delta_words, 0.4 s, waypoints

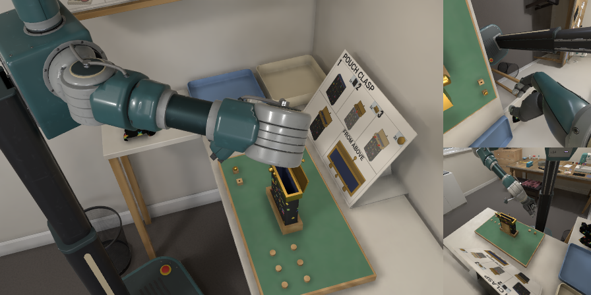R -57 872 840, -2 73 68, -80 40 -45, 26, tips 15 26 125, 24 67 125, 6 67 125, -10 40 66, -22 39 60. Base. Camera 1066, -6 72 69, 100 9 0

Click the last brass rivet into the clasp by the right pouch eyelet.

R right 3 down 28 away 21 tipnear 18 ccw 17 tipright 7 open 1t500500500i500499500m500499500r500500500l500500499
